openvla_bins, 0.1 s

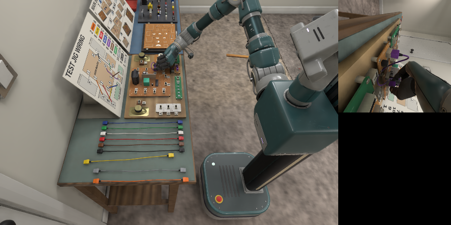R -68 -236 1045, -87 34 35, 3 75 -66, 2, tips 12 34 124, 16 58 126, 7 45 63, -10 43 56, -22 42 51. Base. Camera 1550, 1 -57 -82

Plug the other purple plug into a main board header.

128 128 128 128 128 128 0 128 128 128 128 128 128 128 128 128 128 128 128 128 128 128 128 128 128
